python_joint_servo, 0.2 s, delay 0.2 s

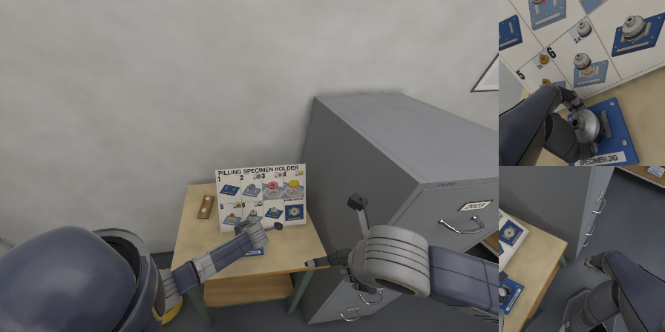R joints 29 95 -91 121 74 -86 156, 377 -30 320, 0 56 -83, 55 -69 -47, 96, tips 15 -12 123, 21 106 124, 4 106 125, -13 107 122, -28 104 102. L joints 54 23 -83 80 -13 -76 81, 485 255 37, -1 -1 -100, -65 -76 1, 49, tips 14 -12 125, 23 -76 126, 6 -75 125, -10 -42 56, -22 -41 52. Torso joints 736. Base. Camera 109 43 790, 69 38 -62, 48 -88 0
right.servo_j([0.504, 1.651, -1.595, 2.117, 1.292, -1.498, 2.726])
right.gripper.move(0.096)
right.move_thumb(0.015, -0.012, 0.123)
right.move_index(0.021, 0.106, 0.124)
right.move_middle(0.004, 0.106, 0.125)
right.move_ring(-0.013, 0.107, 0.122)
right.move_little(-0.028, 0.104, 0.102)
left.servo_j([0.947, 0.410, -1.450, 1.403, -0.220, -1.330, 1.416])
left.gripper.move(0.049)
left.move_thumb(0.014, -0.012, 0.125)
left.move_index(0.023, -0.076, 0.126)
left.move_middle(0.006, -0.075, 0.125)
left.move_ring(-0.010, -0.042, 0.056)
left.move_little(-0.022, -0.041, 0.052)
torso.move(0.736)
base.move(0.000, 0.000, 0.000)

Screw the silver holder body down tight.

right.servo_j([0.504, 1.651, -1.595, 2.114, 1.293, -1.498, 2.723])
left.servo_j([1.301, 0.679, -1.864, 1.478, 0.274, -0.775, 0.694])
left.gripper.move(0.034)
left.move_thumb(0.016, -0.030, 0.122)
left.move_index(0.023, -0.067, 0.124)
left.move_middle(0.006, -0.065, 0.123)
left.move_ring(-0.011, -0.043, 0.056)
left.move_little(-0.021, -0.041, 0.052)
